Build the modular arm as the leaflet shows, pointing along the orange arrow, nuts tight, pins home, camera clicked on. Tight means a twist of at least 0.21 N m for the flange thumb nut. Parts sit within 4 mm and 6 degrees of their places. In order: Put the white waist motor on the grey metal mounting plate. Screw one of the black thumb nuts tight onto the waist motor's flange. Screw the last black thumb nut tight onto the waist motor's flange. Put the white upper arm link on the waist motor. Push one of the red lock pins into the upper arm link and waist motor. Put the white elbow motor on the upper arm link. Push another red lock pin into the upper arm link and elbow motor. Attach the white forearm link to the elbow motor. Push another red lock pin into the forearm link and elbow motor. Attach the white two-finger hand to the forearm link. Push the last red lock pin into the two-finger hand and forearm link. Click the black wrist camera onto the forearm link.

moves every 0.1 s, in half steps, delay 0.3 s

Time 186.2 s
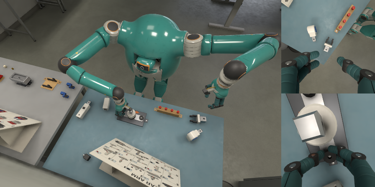C559 R467734358501600500448500415014t500484644i512507644m488522647e402649386 L584668341499600500477499597038t500528645i512473647m488473646e642619387

Rt500514494i500496498m500482494
Rt500501500i500500499m500499500
R489500507t500499500i500502500m500501500
Rt500497500i500502500m500502500
Rt500496500i500503500m500503500
Rt500491500i500514500m500506499
Rt500483501i500526501m500514499
Rt500484501i500532501m500511499
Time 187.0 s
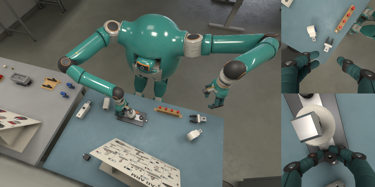C559 R467734358501600500447500415019t500481644i512509645m488525648e402649386 L584668341499600500477499597038t500528645i512473647m488473646e642619387

Ri500531500
Ri500511500m500502499
Ri500499501
Rt500499500
Ri500495501
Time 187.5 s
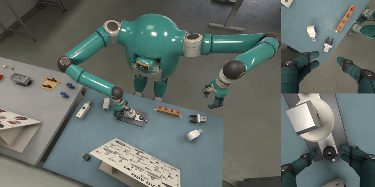C559 R466734359500600500447500415059t500464645i512542646m488537647e401649386 L583668341499600500477500597038t500528645i512473647m488473646e642619387

hold
R500494500
R500484500
R494476498499496502500
R487470495497488501500
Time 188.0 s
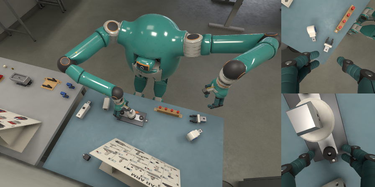C559 R466734358500600500447500415058t500463645i512537647m488537646e401649386 L583668341499600500477499597038t500528645i512473647m488473646e642619387

R471472492493472502500
R452480487488454504500
R434488483485438507500
R425494479484428509500e458474551
R418496479483422511500e459472555
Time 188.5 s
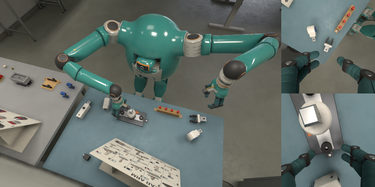C559 R461727357499600496460496408058t500463645i512537647m488537646e397643391 L584668341499600500477499597038t500528645i512473647m488473646e642619387

R419496477482424515500e463476557
R417494476481424517500e466480558
R417492476482424519500e471480557
R419496477483424524500e475484553
R420494475482426526500e480484548
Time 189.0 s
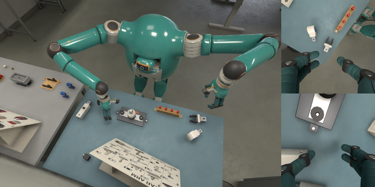C559 R441726351498598480527481406058t500462645i512537647m488537646e387637405 L584668341499600500477500597038t500528645i512473647m488473646e642619387

R419496477482426527500e483486547
R419494477482426532500
R425496479484432533500
R433494480485442531500
R444496484487452525500
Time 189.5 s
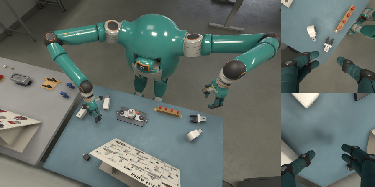C559 R419724344498593463584482450058t500462645i512537647m488537646e381633419 L583668341499600500477500597038t500528645i512473647m488473646e642619387

R460498488491464518500
R473498492493478512500
hold
R498500499499498502500
hold
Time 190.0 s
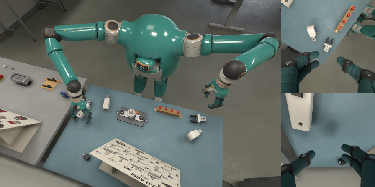C559 R404723339498587451600499494058t500462645i512537647m488537646e379632425 L583668341499600500477500597038t500528645i512473647m488473646e642619387

hold
B497501500
B488504500
B475509500
B463513500
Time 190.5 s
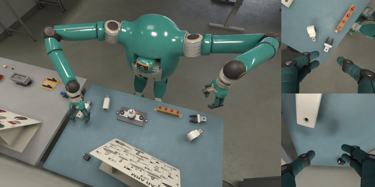C559 R404723339498587450600500496058t500462645i512537647m488537646e379632425 L583668341499600500477499597038t500528645i512473647m488473646e643619387

B452517500
B446519500
R501498503 B442520500
B441520500
B444520499
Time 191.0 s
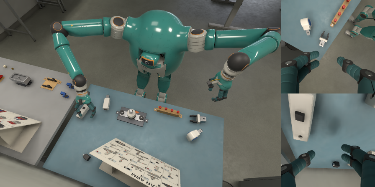C559 R415723354498587450600500496058t500462645i512537647m488537646e392632443 L595668356499600501477499597038t500528645i512473647m488473646e655619405

B449518499
B458515500
B468511500
B480507500
hold
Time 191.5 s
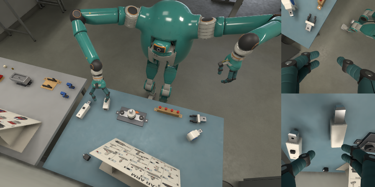C559 R434723380497587450600501496058t500462645i512537647m488537646e410632468 L613668382499600500477500597038t500528645i512473647m488473646e673619429

hold
hold
hold
hold
hold
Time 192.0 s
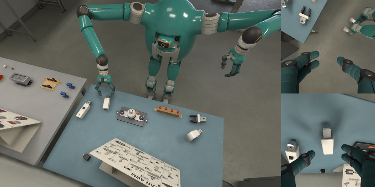C559 R438723386498587450600500496058t500462645i512537647m488537646e413632472 L617668387499600500477500597038t500528645i512473647m488473646e676619433

hold
hold
hold
hold
R500514494
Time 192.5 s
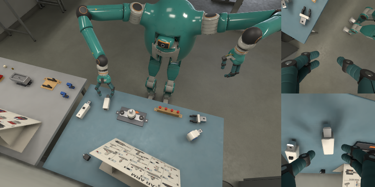C559 R438723386498587450600500496058t500462645i512537647m488537646e413632472 L617668388499600500477499597038t500528645i512473647m488473646e676619433

R498530487
R499544480
R498548476
R500544477
R499534480
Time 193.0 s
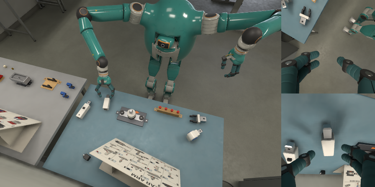C559 R437728384498587450600500496058t500462645i512537647m488537646e414635468 L617668388499600500477500597038t500528645i512473647m488473646e676619433

R498524487
R499516491
hold
hold
R500500500
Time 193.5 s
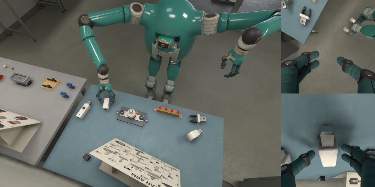C559 R437737379498587450600500496058t500462645i512537647m488537646e416641462 L617668388499600500477500597038t500528645i512473647m488473646e676619433

hold
Rt500504500i500496500m500496500
Rt500512500i500488500m500488500
Ri500488500
Rt500512500i500488500m500488500
Rt500504500
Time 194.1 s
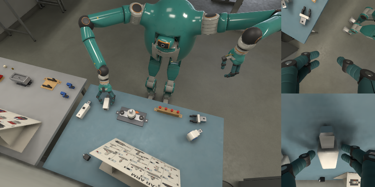C559 R437738378498587450600500496051t500466645i512533647m488534646e416641462 L617668388499600500477499597038t500528645i512473647m488473646e676619433

Rt500507498i500494498m500495499
Rt500518493i500486495m500488496
Rt500529486i500478491m500479492
Rt500530486i500477491m500478492
Rt500530486i500476491m500477492
R500498500
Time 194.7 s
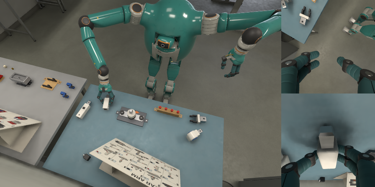C559 R437738378498587450600500496030t500476645i512524646m488524646e416641462 L617668388499600500477499597038t500528645i512473647m488473646e676619433

R500490500
R500480500
R500466500
R502456501
R502456501
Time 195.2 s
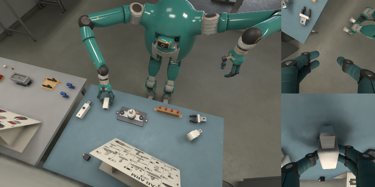C559 R437736378498587450600500496030t500477644i512524646m488524646e415640463 L617668388499600500477499597038t500528645i512473647m488473646e676619433

R499464502
R500480500
hold
hold
R508494495502508490500
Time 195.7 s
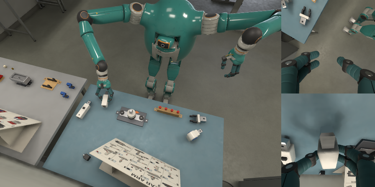C559 R437726379498587450600500496030t500477644i512524646m488524646e415635466 L617668388499600500477500597038t500528645i512473647m488473646e676619433

R517486489504516478500
R526480482504524465500e506488489
R533476478506532455500
R541472474507538445500
R546470472512542438500
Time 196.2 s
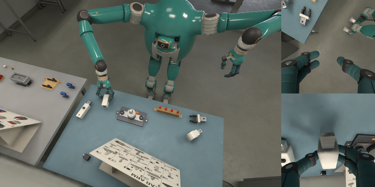C559 R441724377505588452598486485030t500477644i512524646m488524646e415633464 L617668388499600500477500597038t500528645i512473647m488473646e676619433

R547466470516544438500
R549466471520544437500
R551468471524542439500
R549468471529542438500
R549468469532540439500
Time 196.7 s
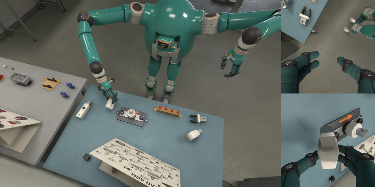C559 R453716369534583456564446446030t500477644i512524646m488524646e417636461 L617668388499600500477499597038t500528645i512473647m488473646e676619433

R549468471536536441500e515520463
R551468470540534442500e518522462
R551468470544534443500e519540464
R549466469547530447500e523556466
R546470472548526449500e527562465
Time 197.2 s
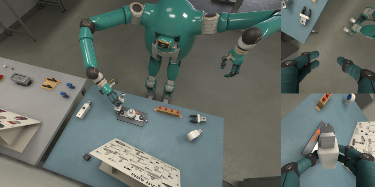C559 R468707361562570464507450414030t500477644i512524646m488524646e420642452 L617668388499600500477499597038t500528645i512473647m488473646e676619433

R542480477543522456500e526556469
R533486480536518464500e525546477
R521504488523512478500e518538485
R510516495510506491500e511528493
R503518499501502496500
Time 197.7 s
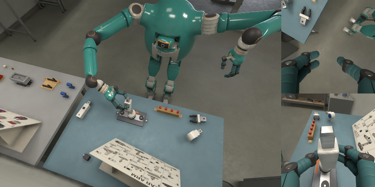C559 R480700354580553473473493404030t500477644i512524646m488524646e427657444 L617668388499600500477499597038t500528645i512473647m488473646e676619433

hold
hold
R500498500500500500500
R500500500
R501508498502500501500
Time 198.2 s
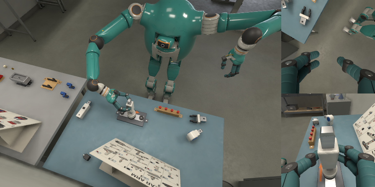C559 R481702354582550473470499405030t500477644i512524646m488524646e429661443 L617668388499600500477500597038t500528645i512473647m488473646e676619433

R501514498501498503500
R501514498
R501508498
R500508500
R500508500
R498514499
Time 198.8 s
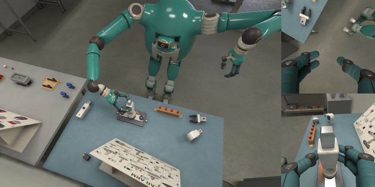C559 R481705353582551474471499404030t500477644i512524646m488524646e430662442 L617668388499600500477499597038t500528645i512473647m488473646e676619433

R500518500t500529487m500476491
R499522502
R500520500
R500520500
R500520500
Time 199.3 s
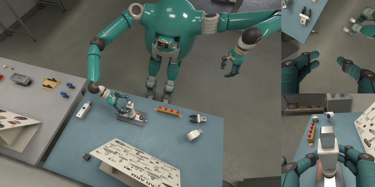C559 R481708353582551474471499404030t500477644i512524646m488524646e431664442 L617668388499600500477499597038t500528645i512473647m488473646e676619433

R500514500
R500508500
hold
hold
R500504500t500515495i500487496m500488496
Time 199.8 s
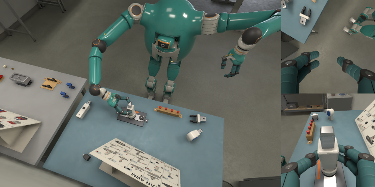C559 R481713353582551474471499404030t500477644i512524646m488524646e432667441 L617668388499600500477499597038t500528645i512473647m488473646e676619433

Rt500499500i500499500m500499500
Rt500499500i500501500m500501500
Rt500498500i500503500m500503500
Rt500497500i500504500m500504500
R500500500t500492500i500508500m500508500
R500498500t500491500
Rt500494501
Rt500497501
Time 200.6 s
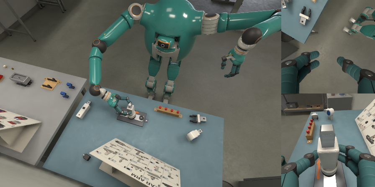C559 R481714353582551474471499404038t500473645i512528646m488527646e432667441 L617668388499600500477499597038t500528645i512473647m488473646e676619433

hold
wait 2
R495498502
R488492504
R478482507499500502500
R469470510496496505500
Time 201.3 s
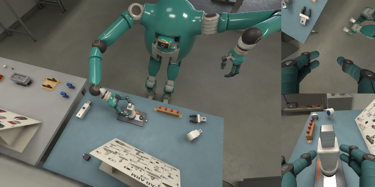C559 R481713353582551474471499404051t500465646i512533646m488533646e432667441 L617668388499600500477500597038t500528645i512473647m488473646e676619433

R466452511484488514500e480460510
R476432508471474528500
R492422505460462539500
R511428504457454544500
R533444503455448548500
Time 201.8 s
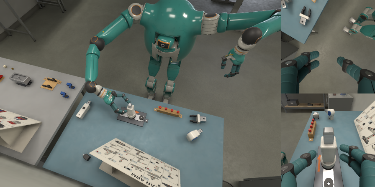C559 R474705355580555475477489403051t500465646i512533646m488533646e427658444 L617668388499600500477500597038t500528645i512473647m488473646e676619434

R557466506458444546500
R576484508460442545500e518464474
R586494510463440544500e527466467
R590500511467436543500e538472459
R588504510471434540500e546476455
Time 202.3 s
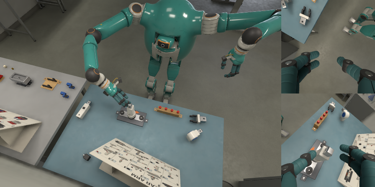C559 R482691357563576482533453418051t500465646i512533646m488533646e429646440 L617668388499600500477499597038t500528645i512473647m488473646e676619433

R582522508475432540500
R576536508478430539500
R571548509482428538500
R568554507485428535500
R568558507490426535500e578504454
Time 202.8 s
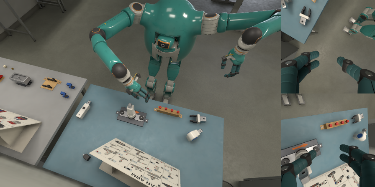C559 R504694360539591489587459472051t500465646i512533646m488533646e442641428 L617668388499600500477499597038t500528645i512473647m488473646e676619433

R568558507492426533500e586504457
R564554506495428530500e590510462
R559552506499434527500e589514471
R545548506501448522500e574516478
R528542504501466515500
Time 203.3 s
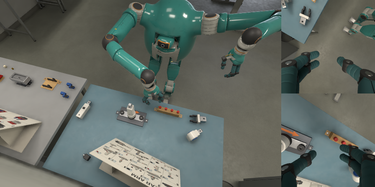C559 R521709362513599497591489540051t500465646i512533646m488533646e464644416 L617668388499600500477500597038t500528645i512473647m488473646e676619433

R515530501502482507500
R506514500
hold
hold
hold
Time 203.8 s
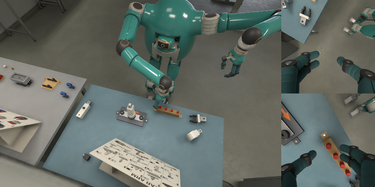C559 R530720363499600501572500569051t500465646i512533646m488533646e476647413 L617668388499600500477500597038t500528645i512473647m488473646e676619433

R496514499t500509500i500492500m500492500
R494526498t500512500i500488500m500489500
R494532498t500511500m500489500
R496530499497500501500t500508498i500494499m500495499
R500524500t500503500i500498500m500498500
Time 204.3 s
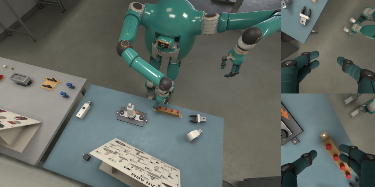C559 R529723363500600501572500569039t500472646i512528647m488528646e476649413 L617668388499600500477499597038t500528645i512473647m488473646e676619433

R502518501t500508498i500495499m500495499
R500510500t500516495i500488497m500488497
Rt500502500i500498500m500499500
Rt500493502i500503501m500502501
hold
